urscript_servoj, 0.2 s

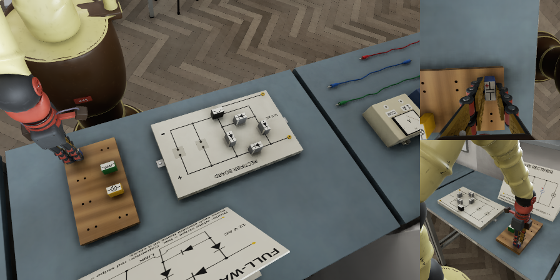R joints 3 5 35 107 0 33 84, 488 -25 56, 0 0 -100, -100 -4 0, 19. Torso joints 259. Camera 883 170 743, -40 24 -88, 35 93 9
servoj([0.0581, 0.0874, 0.6068, 1.8683, 0.0067, 0.5786, 1.4643])
rq_move(218)
set_torso([0.259])

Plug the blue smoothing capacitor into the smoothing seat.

servoj([0.0581, 0.0851, 0.6053, 1.8687, 0.0069, 0.5816, 1.4641])
rq_move(255)
